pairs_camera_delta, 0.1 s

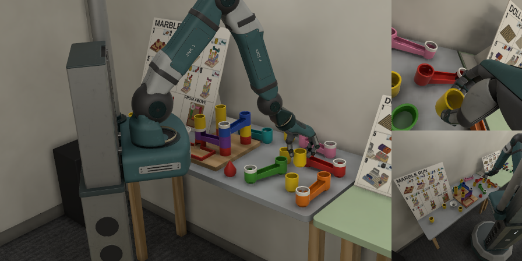R 339 72 1689, 3 84 55, 99 -9 8, 35, tips 15 21 125, 22 71 125, 4 71 125. Base. Camera 855, -6 -92 -40

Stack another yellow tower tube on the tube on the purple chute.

position x=-34 y=-38 z=+22 rotation rx=-0.4 ry=-5.4 rz=-1.3 grip=-15 thumb thumb_x=+1 thumb_y=+13 thumb_z=-3 index index_x=-1 index_y=-7 index_z=-2 middle middle_x=+0 middle_y=-5 middle_z=-1 | base forward=+0 left=+0 turn_left=+0.0
